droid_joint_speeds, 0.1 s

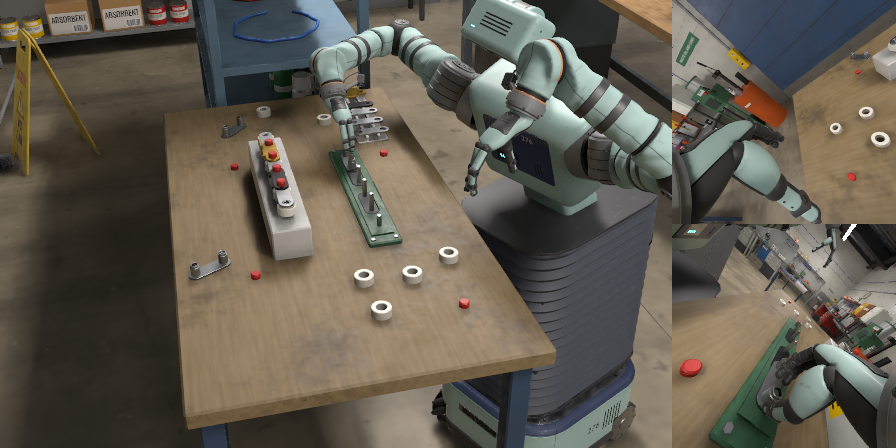R joints 133 137 -110 129 -69 75 110, 367 -343 50, 0 14 -99, 48 87 13, 31, tips 12 17 104, 20 61 105, 5 61 105. L joints 118 85 -48 106 136 -126 94, 516 259 268, 0 0 -100, -100 0 0, 81, tips 13 10 103, 18 -89 104, 3 -90 105. Torso joints 104. Base. Camera 1411 1078 936, -49 -69 -53, -80 60 -4

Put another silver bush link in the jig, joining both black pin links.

[0.13, 0.09, 0.20, -0.44, -0.23, 0.47, -0.04, 0.62, 0.000, 0.000, 0.000, 0.000, 0.000, 0.000, 0.000, 0.000, 0.000, 0.03, -0.01, -0.01, -0.01, 0.02, -0.02, 0.02, 0.00, 0.000, 0.000, 0.000, 0.000, 0.000, 0.000, 0.000, 0.000, 0.000, -0.004, 0.000, 0.000, 0.00]
